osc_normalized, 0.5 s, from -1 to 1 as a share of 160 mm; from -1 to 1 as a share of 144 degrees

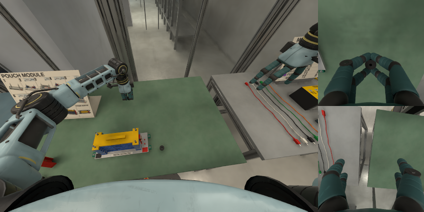R 449 -440 340, 0 0 -100, -25 97 0, 112, tips 19 -66 131, 19 66 131, -19 66 131, -19 -66 131. L 560 190 105, 1 0 -100, 99 12 1, 0, tips 19 5 130, 19 -6 131, -19 -6 131, -19 5 131. Base. Head 0 54. Camera 127 -1 622, 58 0 -81, 0 -100 0

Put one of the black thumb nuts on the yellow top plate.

[0.000, 0.000, 0.000, 0.000, 0.000, 0.000, -1.00, 0.000, 0.000, 0.000, 0.000, 0.000, 0.000, 0.000, 0.000, 0.000, 0.000, 0.000, 0.000, -0.002, 0.001, 0.091, 0.000, 0.000, 0.000, 1.00, 0.000, 0.000, 0.000, 0.000, 0.000, 0.000, 0.000, 0.000, 0.000, 0.000, 0.000, 0.000, 0.000, 0.000, 0.000, 0.000, 0.000]
